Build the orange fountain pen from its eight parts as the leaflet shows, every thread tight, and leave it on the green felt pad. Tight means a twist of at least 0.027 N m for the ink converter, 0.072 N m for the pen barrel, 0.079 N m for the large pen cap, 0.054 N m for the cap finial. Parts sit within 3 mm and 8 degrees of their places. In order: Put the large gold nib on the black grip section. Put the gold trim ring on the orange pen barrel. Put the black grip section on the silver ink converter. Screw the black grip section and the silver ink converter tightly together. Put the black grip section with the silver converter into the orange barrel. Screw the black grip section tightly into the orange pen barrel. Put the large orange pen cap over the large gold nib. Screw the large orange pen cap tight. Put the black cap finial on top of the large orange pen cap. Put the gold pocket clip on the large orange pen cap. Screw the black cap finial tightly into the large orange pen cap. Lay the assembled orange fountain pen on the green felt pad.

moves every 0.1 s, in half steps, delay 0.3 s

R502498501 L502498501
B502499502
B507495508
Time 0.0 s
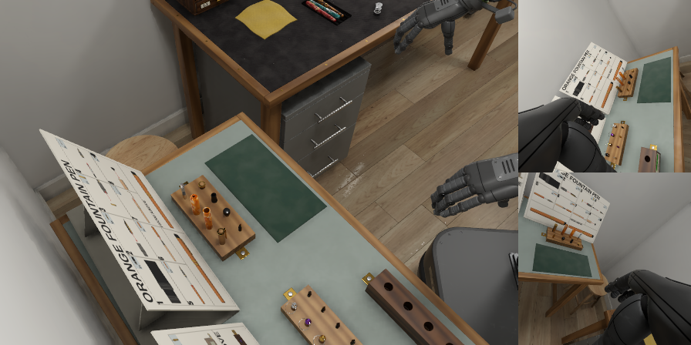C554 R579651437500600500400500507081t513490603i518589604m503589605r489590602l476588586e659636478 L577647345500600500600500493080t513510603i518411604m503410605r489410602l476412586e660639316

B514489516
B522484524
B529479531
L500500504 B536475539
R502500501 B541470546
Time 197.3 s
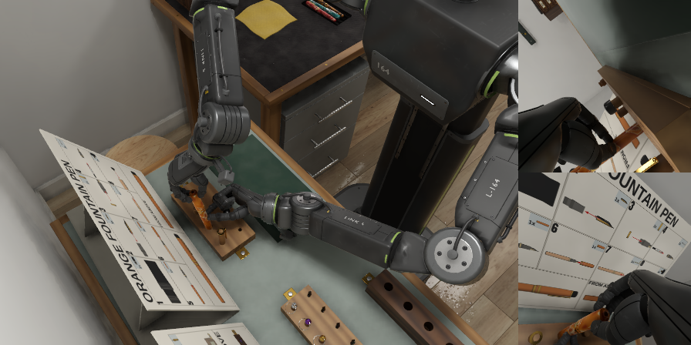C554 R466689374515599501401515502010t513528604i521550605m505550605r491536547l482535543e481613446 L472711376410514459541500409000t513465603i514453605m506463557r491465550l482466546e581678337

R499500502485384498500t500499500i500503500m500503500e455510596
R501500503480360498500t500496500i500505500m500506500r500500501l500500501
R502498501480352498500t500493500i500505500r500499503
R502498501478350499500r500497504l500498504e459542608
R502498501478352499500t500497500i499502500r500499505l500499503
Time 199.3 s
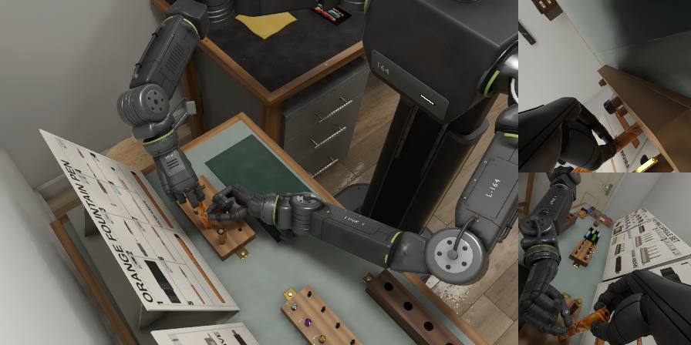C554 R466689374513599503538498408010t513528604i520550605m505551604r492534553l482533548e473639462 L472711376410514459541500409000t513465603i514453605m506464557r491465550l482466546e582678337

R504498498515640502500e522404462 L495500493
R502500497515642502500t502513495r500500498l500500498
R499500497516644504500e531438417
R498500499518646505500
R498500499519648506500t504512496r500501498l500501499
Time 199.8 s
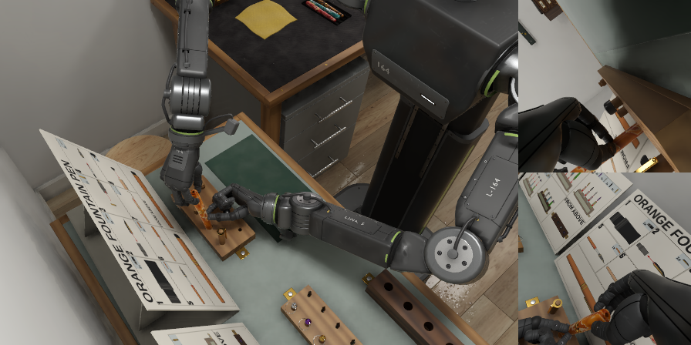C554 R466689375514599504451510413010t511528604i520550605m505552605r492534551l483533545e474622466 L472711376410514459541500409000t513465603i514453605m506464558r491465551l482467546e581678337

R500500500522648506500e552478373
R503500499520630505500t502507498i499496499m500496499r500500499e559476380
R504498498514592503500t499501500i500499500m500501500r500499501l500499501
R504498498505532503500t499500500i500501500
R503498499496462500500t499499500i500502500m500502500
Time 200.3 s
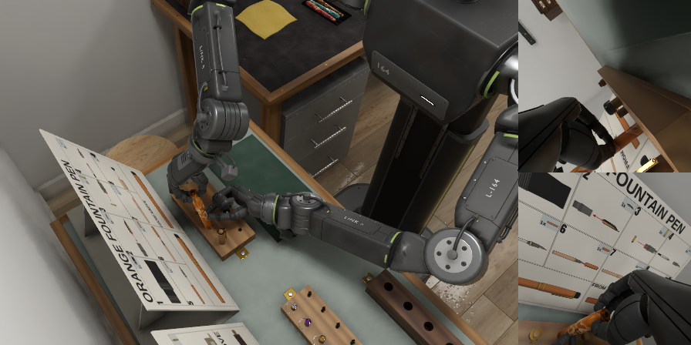C554 R466689375515599501401515493010t512528604i520550605m505551605r492534548l482534543e480614449 L472711376410514459541500409000t513465603i514453605m506464558r491465551l482467546e581678337

R502500501489404499500t500498500i500503500m500502500
R501500503483370497500t500498500i500503500m500503500
R502500501480356498500t501494500i500506500m500505500r500500502l500500501
R502498501479350497500t501495500m500504500r500500503
R502498501479352497500i500504500l500501503
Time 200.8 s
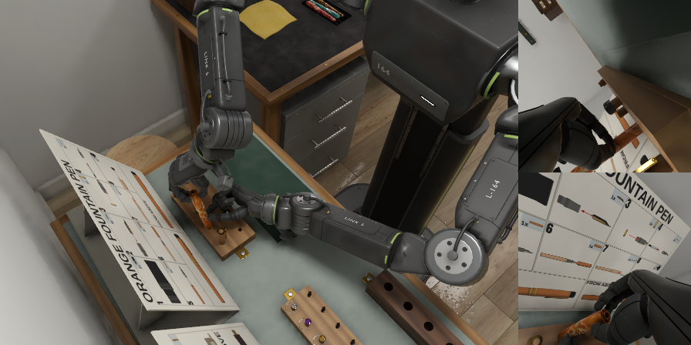C554 R466689374514599502401514491015t511526604i520552605m505554605r492533549l482533544e484610443 L472711376410514459541501409000t513465603i514453605m506463558r491465551l482467546e581678337

R500498500478356499500l500500503
R497498501476360498500t501499500r500500502e470600566
R496498500476360498500l501499502
R496498500476358498500r500500502l500500501
R496498500475356495500l500500501
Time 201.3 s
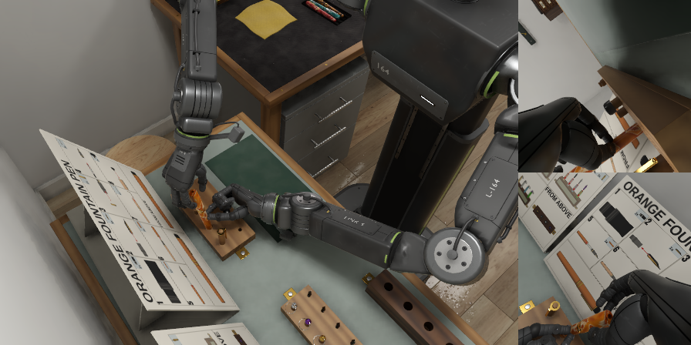C554 R467689374514599504453511412025t512521604i520558605m505558605r492533552l482533548e475617463 L472711376410514459541500409000t513465603i514453605m506463558r491465551l482467546e581678337

R498498499476362493500r500500501e508578433
R503498499481398494500r500501501l500500501
hold
L497498494
hold
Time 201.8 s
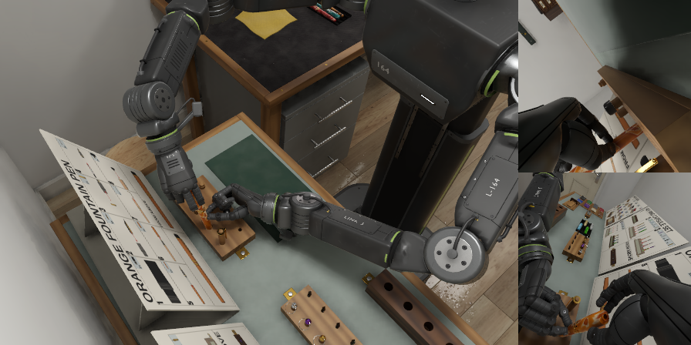C554 R466689375512599504543498410026t513520604i520558605m505559605r492533554l482532549e473637463 L472711376410514459541500409000t513465603i514453605m506463558r491465551l482467546e581678337

R500500500
L495498493
hold
Rt500503500i500497500m500497500
Rt500508500i500495500m500491500
R500500500500502500500t500510500i500495500m500495500
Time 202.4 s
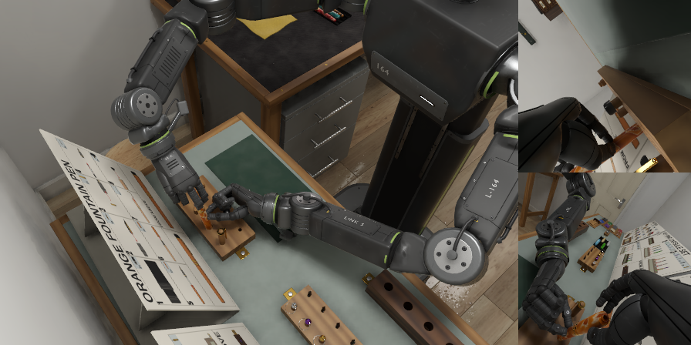C554 R466689374513599502558494419026t513520604i520558605m505559605r492534555l482532550e474640458 L472711376410514459541500409000t513465603i514453605m506463558r491465551l482467546e581678337

R500500500500504500500t500504500i500495500m500495500
Rt500497500i500495500m500496500
R501500498500504500500t500503499i499499500m500498500
R501500498502514501500t501510497i499497499m500497498r500500499l500501499
R500500500508552502500t501516495i499497498m500497497r500500497l501500498
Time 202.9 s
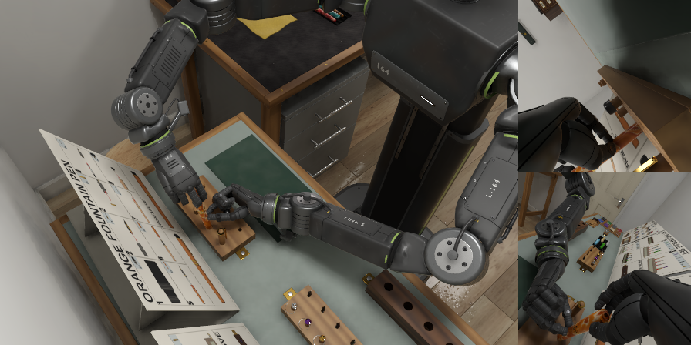C554 R466689374513599501557494418014t513526605i520552605m505552605r492534555l482532550e474640458 L472711376410514459541500409000t513465603i514453605m506463558r491465551l482467546e581678337

R502500501515592502500t501511497m500497498e492452555
R502500501517622503500t501510497m500495498l501500498
R503498499515632502500t501511497i499494498m499494498r500500498l501500498e505396532
R504498498513634501500t501513496m499493498r500500498
R504498498513634501500t501514496r500500498l500500498e518406480
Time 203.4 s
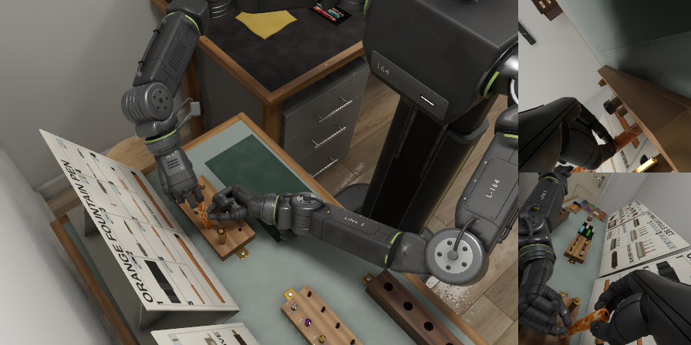C554 R466689374512599503530500405011t513528604i520551605m505551605r492534553l483533548e473638463 L472711376410514459541500409000t513465603i514453605m506463558r491465551l482467546e581678337

R503498499515638502500r500500498l500500498
R501498498517642503500r500500498
R498498499518646505500
R499500497518646505500i499494498m500493497r499501498l500501499e534470395
R499500497519648506500e545474381
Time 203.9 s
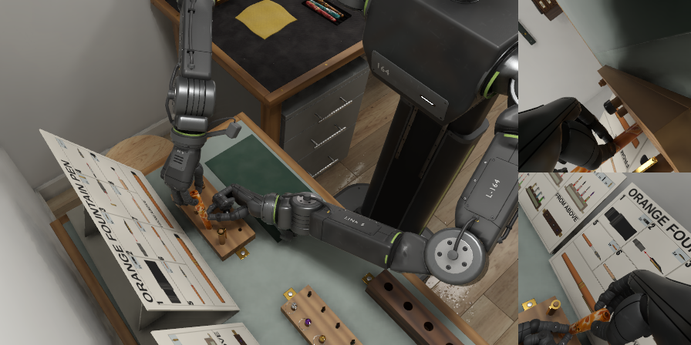C554 R466689375515599503445511417010t512529604i520551605m504551605r492534550l483533545e475619464 L472711376410514459541500409000t513465603i514453605m506463558r491465551l482467546e581678337

R501500498520646505500t502511496i499495498m500494497e553482374
R501498498518616505500t501505498i499498499m500498499r501500500
Rt500500499i500501500m500501500r501499501l500499501
R503498499503502502500t500499500i500502500m500502500e508494491
R502500501494436499500i500502500m500502500
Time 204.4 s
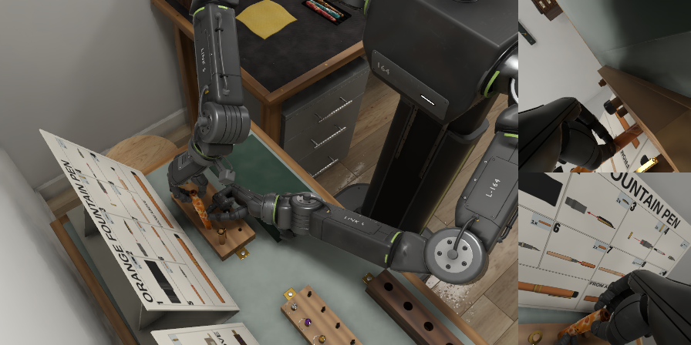C554 R466689374515599501401515500010t512528604i520550604m504550605r491535548l482534544e481612446 L472711376410514459541500409000t513465603i514453605m506463558r491465551l482467546e581678337

R502500501486388497500t501499500i500503500m500503500e459508592
R501500503481362496500t501496500i500505500m500505500
R502498501479354497500t501494500i500505501m500505500r499500503l500500502
R502498501478350499500t500495500l500500503
R502498501478352499500m501502500r500499503
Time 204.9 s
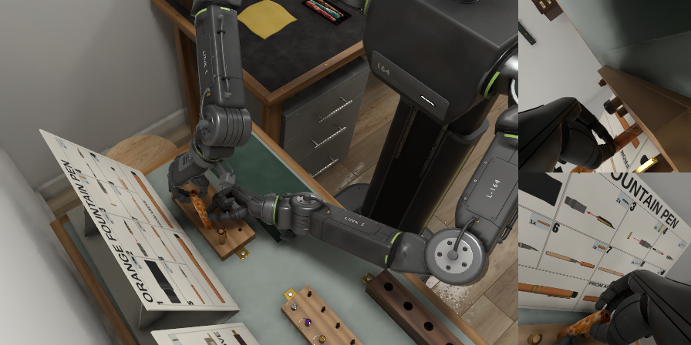C554 R466690374514599502402514484016t512525604i520554604m504554605r492534549l482533545e482611445 L472711376410514459541500409000t513464603i514453605m506463558r491465551l482467546e581678337

R499498502478358499500i500501500r500500502
R497498501476360498500r500500502l500500501
R496498500476358498500i500499500r500501503l500500503
R496498500474354497500t500506500i500494500m500494500
R498498499475350495500t500508500i500492500m500492500
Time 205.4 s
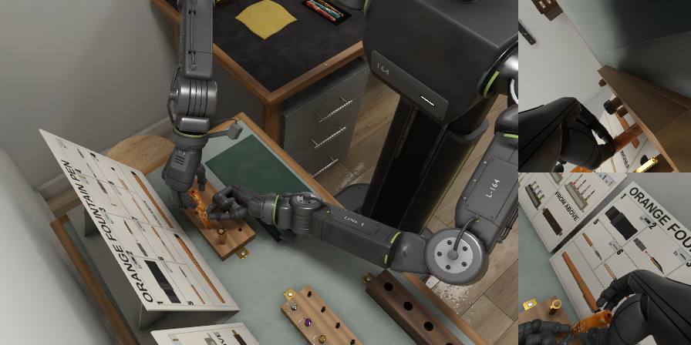C554 R467690374514599504460510409026t512520604i520558605m505558605r492533553l482533548e475620464 L472711376410514459541500409000t513464603i514453605m506463558r491465551l482467546e581678337

R501498498478376494500t500505499i500498499m500498499l501500500
R504498498t500500501i500498500m500499500
R504498498491464495500t500498500i500498500m500498500
R503498499498492496500t500505499i500497500m500496500
R502500501503528499500t501512496i499494498m500494498r500500498l500500498 L496498495
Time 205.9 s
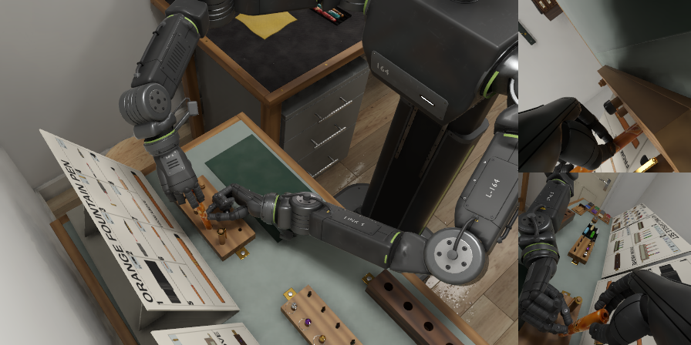C554 R466689375511599503548497412015t513525604i520553605m505553605r492534555l482533550e473639462 L472711376410514459541500409000t513464603i514453605m506463558r491465551l482467546e581678337

R500500500511572501500t502515495i499493497m499494497e491468548
R502500501515610502500i499494498r500500497
R502498501517632503500t502512496l500500498 L494500494
R503498499515640502500i499494498r500500498e505400524
R505498499515640502500r500500498l501500498
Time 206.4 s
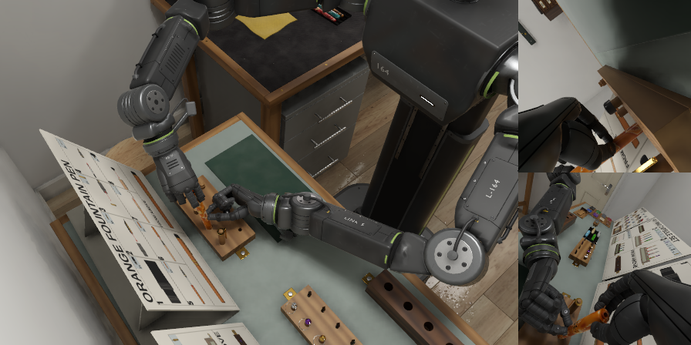C554 R466689374512599503538498408010t512527603i520550605m505550604r492534554l483533548e473640462 L472711376410514459541500409000t513465603i514453605m506463558r491465551l482467546e581678337

R504498498515642502500r500500498l501500498
R504498498515644502500e524426438 L495498493
R499498497516646504500t502511497i498493498r499500498l500500498
R498498499518648505500e532460399 Lt502496499
R498498499519648506500
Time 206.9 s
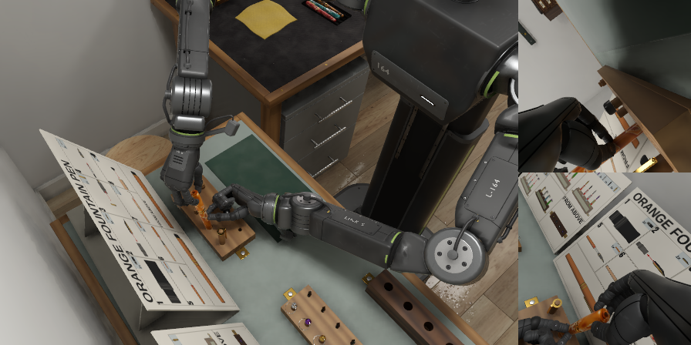C554 R466690375514599504450510414010t512528603i520550605m504550604r492534551l483533546e474623466 L472711376410514459541500409000t513465603i514453605m506463558r491465551l482467546e581678337

R501500498522648506500r500501498l500501499e556466369 L496498495
R503500499519626504500t501506498i500497499m500497499r500500499e562468379
R503498499514586503500t500501500i500501500m500501500r500500501l500500501 L495500493
R503498499505524503500t500499500l500499501
R502498501496454500500t500499500i500502500m500502500r500500501 L494500494m500500499
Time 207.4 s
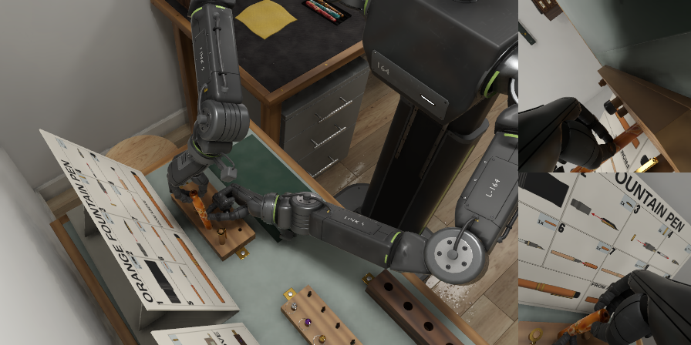C554 R466690374515599501401515495010t512527604i519550605m504550604r492534548l482533544e480615448 L472711376410514459541500409000t513465603i514453605m506463558r491465551l482467546e581678337

R502500501488400498500t501498500i500502500m500502500
R501500503483368497500t501498500i500503500m500503500
R502498501480356498500t500497500i500504500m500504500
R502498501478352499500t500497500i500504500r500500501l501500501
R502498501478352499500t500497500i500504500m500503501r500500503l500500502 Lr500500499
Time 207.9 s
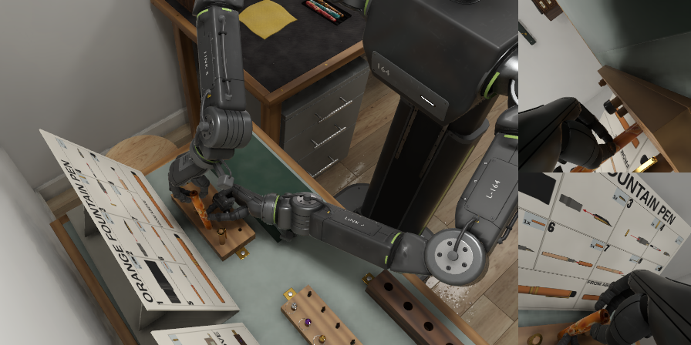C554 R466690374514599502402514489015t512525604i520553605m504553604r492534549l482533545e483611443 L472711376410514459541500409000t513464603i514453605m506463557r491465551l482467546e581678337

R500498500478356499500m501503501l500500503 Ll500500499
R497498498478360499500r500499503l500500502
R494498499476360498500r500500502
R496498500477358496500t501499500r500500502l500500501
R497498501475354495500l500500501
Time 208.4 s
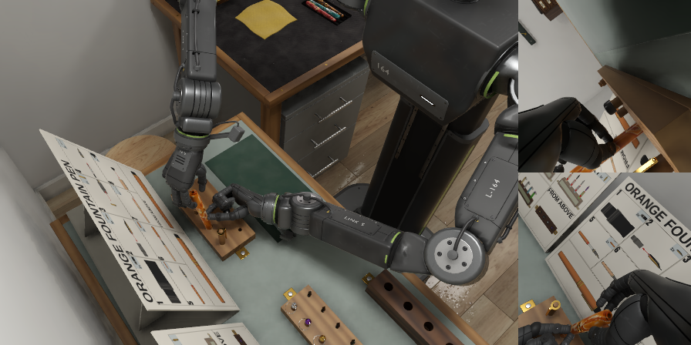C554 R467690374514599504455510411024t512521604i520558605m505557605r492534552l482533547e475618463 L472711376410514459541500409000t513464603i514453605m506463557r491465551l482467546e581678337

R500498500476364493500r500500501l500500501
R503498499481402494500r500500501l500500502
hold
hold
hold
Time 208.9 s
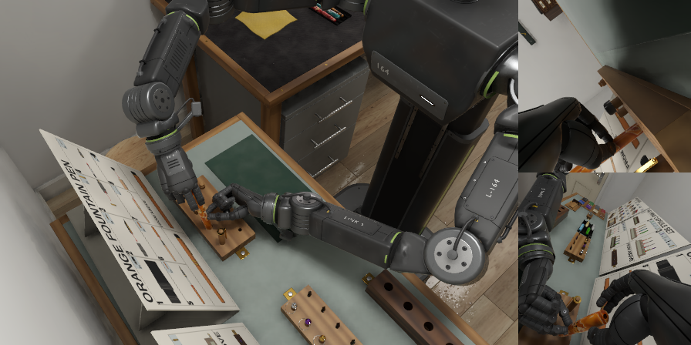C554 R466689375512599503544498410025t513520604i520558605m505558605r492533554l482533548e473637463 L472711376410514459541500409000t513464603i514453605m506463557r491465550l482467545e581678337

hold
hold
R500500500t500502500i500497500m500497500
R498500499500502500500t500508500i500492500m500491500
R498500499500504500500t500501500i500501500m500499500
Rt500506499i500498499m500497499r500501499l500500499
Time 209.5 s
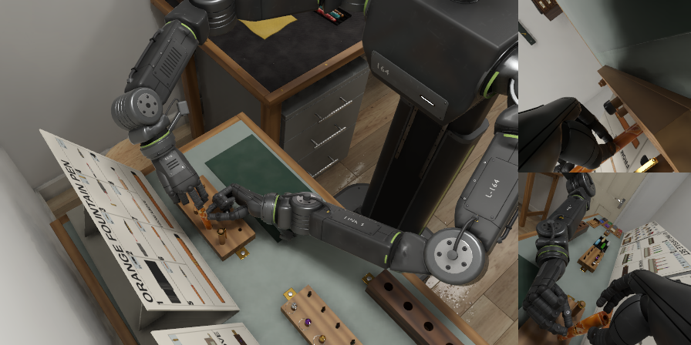C554 R466689374513599501558494419025t513520604i520558605m505558605r492533555l482533550e474641458 L472711376410514459541500409000t513464603i514453605m506463557r491465550l482467545e581678337

R500500500500504500500t501510497i499497499m500497498r500500498l501500498
R500500500503512499500t501514496i499493498m500494497r500500497
R500500500507548499500m500495498l501501498e493476533
R501500498513588501500r500500498l501500498 L496498495
R501500498517618503500t501510497r500500498l500500498
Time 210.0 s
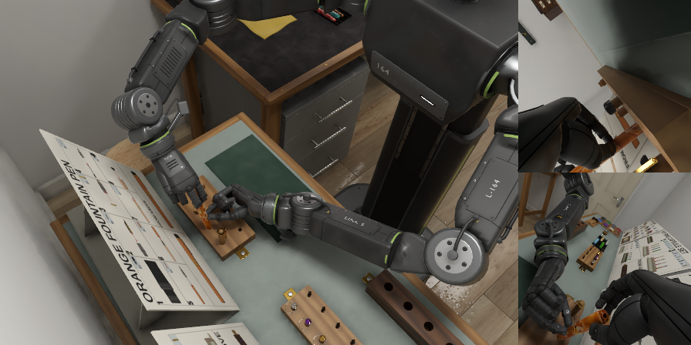C554 R466689374513599501556494418015t513526603i520554604m505553604r492534554l482533549e474641459 L472711376410514459541500409000t513465603i514453605m506463557r491465550l482467545e581678337

R503500499517632503500r500500498l500500498e502404538
R503498499515636502500r500500498l500500498 L494500494
R503498499513638501500t501511497i500496500r500500498 Lt500496498
R503500499515640502500e520420456
R501500498517644503500m499496499r500501498l500501499
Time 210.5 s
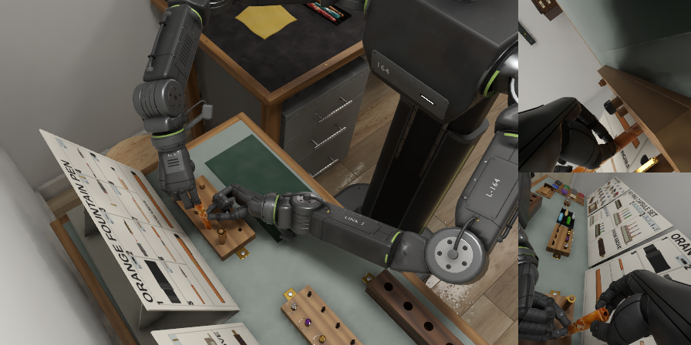C554 R466690375512599504506503400011t513528603i519552604m506551604r492533551l483533546e473632467 L472711376410514459541500409000t514465603i514453605m506463557r491465550l482467545e582678337

R499500497519646504500t502511497i499495499m499494499l500501499 Li501505499
R498500496518648505500e533474397
R499500497519648506500t502511496i499494498r500501499l500501499e544478382 Lr500500501l500500501
R499500497522646506500t502511496i499495498e557478371 Li500505498
R501500498519616504500t501505499i500498500m500498500e552482392
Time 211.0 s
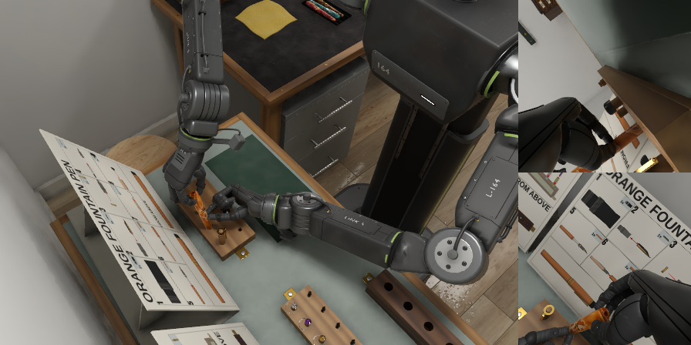C554 R466690375516599503424514437010t512529603i520552605m505552604r492534548l482534544e476616459 L472711376410514459541500409000t513465603i514453605m506463557r491465550l482467545e581678337

R503500499512572502500t500501500i500501500m500501500r500499500l500499501
R503500499502502501500t501500500i500502500m500502500
R502500501493436501500t501499500i500503500m500503500 Lt501497499i501506498
R502500501485388498500t501499500i500504501m500503500e457510591 Lm500500501
R502500501480364498500t500497500i500505501m500504500
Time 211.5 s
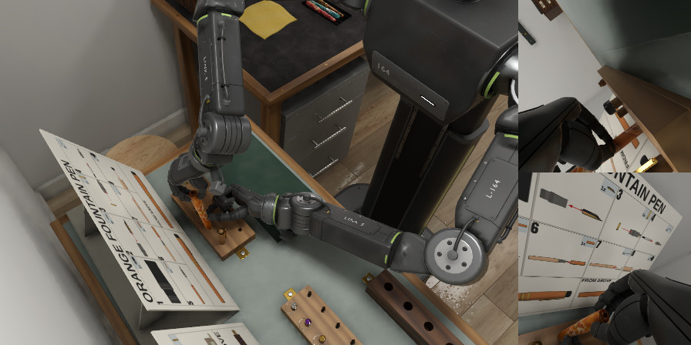C554 R466690374514599501402514517012t512527604i520551605m505551605r492535547l482534543e485612440 L472711376410514459541501409000t513464602i513453605m506463557r491465551l482467546e581678337

R502500501480354498500t500497499i500504500
R502498501478350499500r500500501
R501498503478352499500t500498500m500502500l501499502
R499498502478358499500t500498501i500501500r500501504l500499504
R496496500476360498500t500498501m501502500r500500504e476606551
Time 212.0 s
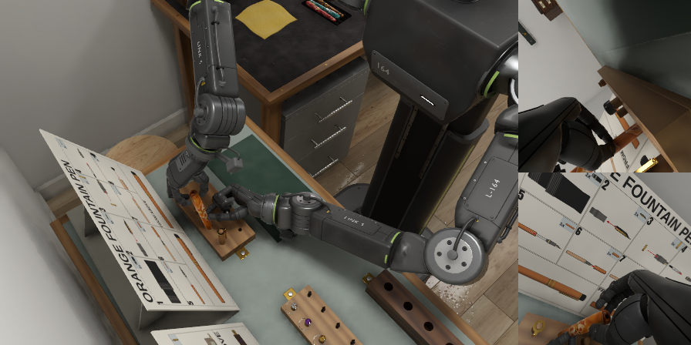C554 R466690374515599502411514456020t512524604i520556605m505556605r492534548l482533544e478614454 L472711376410514459541500409000t513465602i514453605m506463558r491465551l482467546e581678337

R495498497476358498500m501501501r499500506l500500503
R496498500474354497500t500505500i500495500m500495500l500500503
R497500501475350495500i500491500m500491500
R502498501478376494500i500496500m500495500r500500501
Rt500504500i500495500m500495500
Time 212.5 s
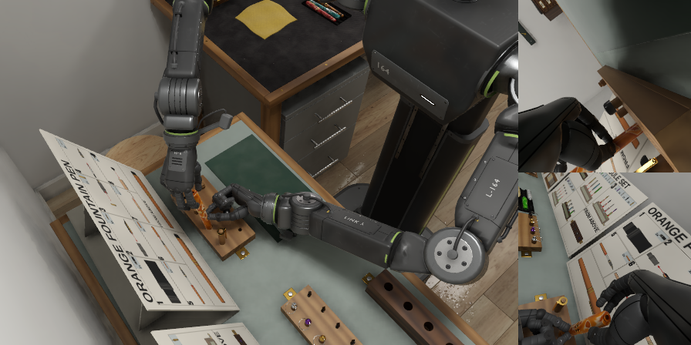C554 R466690374513599504487506401025t512521604i520558605m505558605r492534553l482532548e473628467 L472711376410514459541500409000t513465602i514453605m506463558r491465551l482467546e581678337

R505498499491464495500t501500500i500499500m500499500
R503500499497492498500t501505499i499496499m500497499r500500499l501501499
R503500499503528499500t501511497i499495498m500496498r500500497l501500498e495488520
R500500500511572501500t501514495i499494497m500495497
R502500501515610502500i499494498l501500498
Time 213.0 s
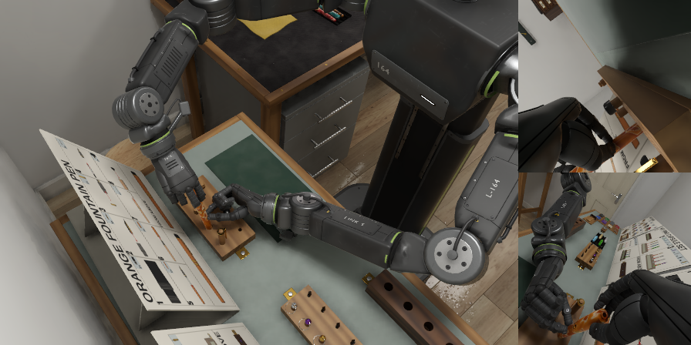C554 R466690374513599502555494417013t513525605i520551606m505550605r491534555l482532550e474642459 L472711376410514459541500409000t513465602i514453605m506463558r491465551l482467546e581678337

R502498501516630500500t502514496i499493498m499494498r500500498l501500498e496416551
R503498499515636502500r500500498
R505498499514638499500r500500498l500500498
R504498498516640500500r500500498l500500498
R503500499515642502500
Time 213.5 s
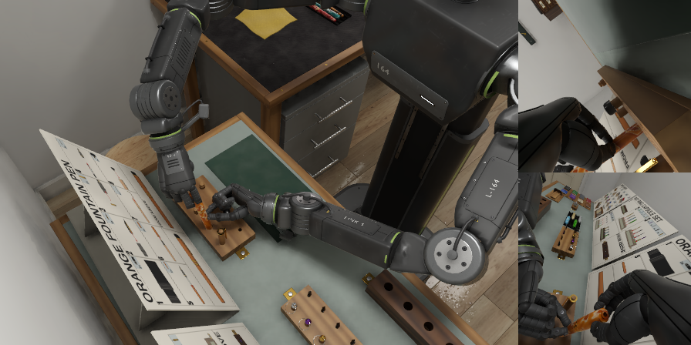C554 R465690375512599503513502401010t512527604i520550605m505550604r492534552l483533547e473635467 L472711376410514459541500409000t513465602i514453605m506463558r491465551l482467546e581678337

R501500498519644504500r500501498l500501498
R498500499518646505500
R499500497520648505500e537478387
R501500498522648506500e549478374
R501500498520630505500t502507498i499496499m500497499r500500499e559472377
